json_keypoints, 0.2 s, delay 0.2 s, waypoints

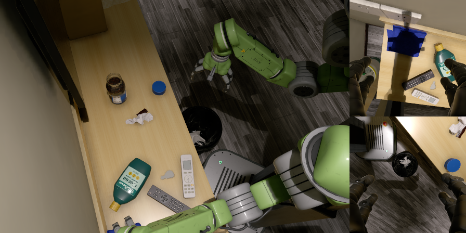R 372 -142 258, 0 1 -100, 100 7 0, 111, tips 18 -63 147, 18 64 147, -18 64 147, -18 -64 147. L 359 480 269, 7 3 -100, 82 -57 4, 121, tips 18 69 147, 18 -69 147, -18 -69 147, -18 69 147. Camera 313 449 1151, 12 -40 -91, -90 -43 7
{"right": {"points": [371.3, -142.6, 378.3, 306.6, -146.2, 258.0, 437.2, -137.5, 258.6], "thumb": [18.4, -63.3, 146.9], "index": [18.4, 63.6, 147.1], "middle": [-18.4, 63.6, 147.1], "ring": [-18.4, -63.6, 147.1]}, "left": {"points": [349.9, 475.9, 388.4, 416.8, 439.7, 271.7, 300.6, 519.8, 265.7], "thumb": [18.4, 68.7, 146.7], "index": [18.4, -68.6, 146.8], "middle": [-18.4, -68.6, 146.8], "ring": [-18.4, 68.5, 146.8]}}

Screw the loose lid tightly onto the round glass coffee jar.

{"right": {"points": [404.6, -144.6, 370.2, 355.2, -172.4, 249.6, 455.6, -115.0, 250.7], "thumb": [18.4, -62.6, 146.8], "index": [18.4, 58.2, 146.8], "middle": [-18.4, 58.2, 146.8], "ring": [-18.4, -58.2, 146.8]}, "left": {"points": [399.6, 401.5, 411.3, 473.7, 374.4, 302.4, 383.3, 454.1, 288.7], "thumb": [18.4, 58.6, 148.8], "index": [18.4, -51.1, 149.9], "middle": [-18.4, -51.1, 149.9], "ring": [-18.4, 51.0, 149.9]}}
